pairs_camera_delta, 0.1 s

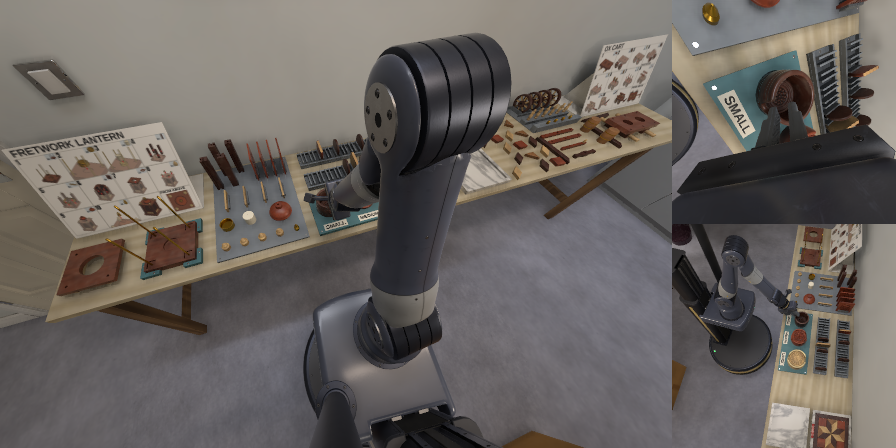R -15 -73 751, -19 -4 98, -26 -96 -9, 15. Base. Head -12 57. Camera 1486, 0 -54 -84

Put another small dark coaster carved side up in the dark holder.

position x=-1 y=-5 z=-3 rotation rx=-0.5 ry=-0.6 rz=+2.7 grip=+9 | base forward=+0 left=+0 turn_left=+0.0
